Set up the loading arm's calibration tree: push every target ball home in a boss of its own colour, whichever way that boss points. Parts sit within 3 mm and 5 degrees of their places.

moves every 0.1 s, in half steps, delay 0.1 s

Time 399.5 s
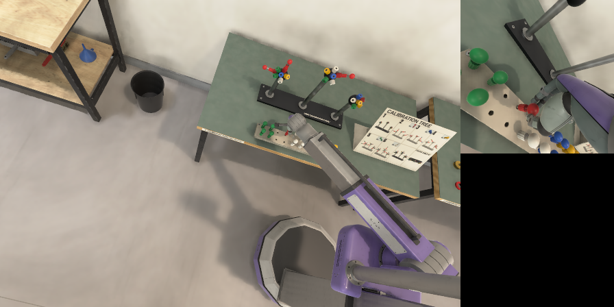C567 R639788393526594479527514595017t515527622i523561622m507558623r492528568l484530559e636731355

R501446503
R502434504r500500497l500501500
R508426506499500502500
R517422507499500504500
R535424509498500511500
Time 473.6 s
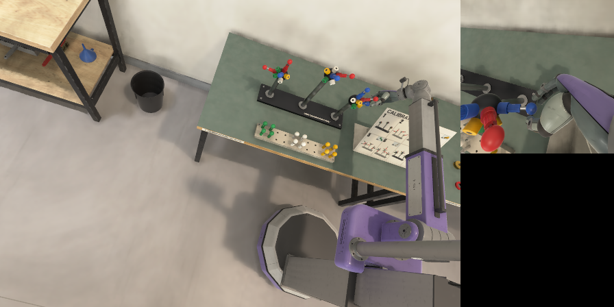C567 R749762432428557460513567573033t514523622i524571623m506572623r491531577l482531568e776715405

R534468510l500501502
R529454507
R521440504
R513430502
R510428499l500500501
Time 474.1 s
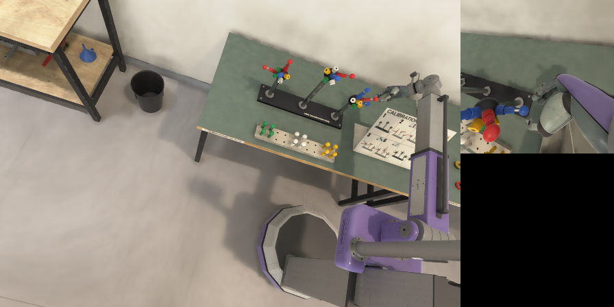C567 R756752435428557460514567573033t514523622i524571623m506572623r491531579l482532570e783706408

R508426498r500500499
R508424498
R508428498
R507436500
R506450499
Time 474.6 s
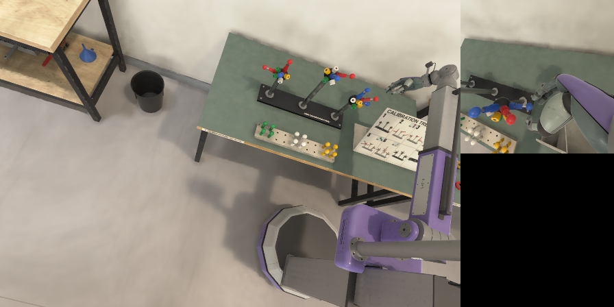C567 R759734435428558461514567573033t514523622i524571623m506572623r491531579l482532570e784690409

R504464498
R502476497
hold
hold
hold
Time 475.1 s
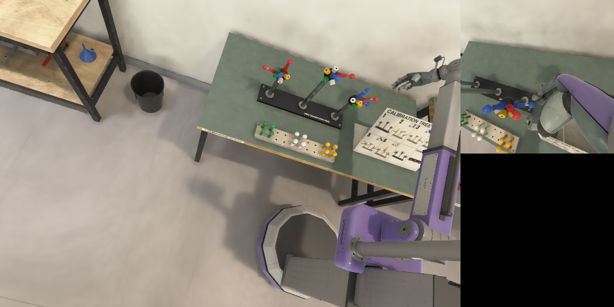C567 R759725435428558460514567573033t514523622i524571623m506572623r491531578l482532570e785683409

B497500500
B487500500
B474500500
B461500500
B451500500
